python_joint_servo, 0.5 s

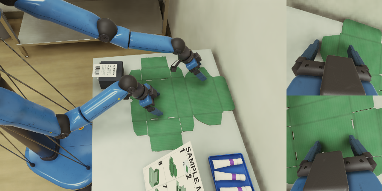R joints -22 13 100 -13 -80 21, 599 -54 901, 58 0 -81, 0 -100 0, 94. L joints -7 55 27 1 -42 10, 840 113 905, 63 -10 -77, 1 -99 14, 94. Torso joints 673. Base. Camera 482 -560 1827, 5 51 -86, 100 -9 0
right.servo_j([-0.391, 0.224, 1.748, -0.224, -1.396, 0.362])
right.gripper.move(0.094)
left.servo_j([-0.130, 0.953, 0.476, 0.023, -0.737, 0.178])
left.gripper.move(0.094)
torso.move(0.673)
base.move(0.000, 0.000, 0.000)

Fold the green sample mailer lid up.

right.servo_j([-0.385, 0.224, 1.725, -0.209, -1.387, 0.350])
left.servo_j([-0.140, 0.990, 0.396, 0.015, -0.695, 0.191])
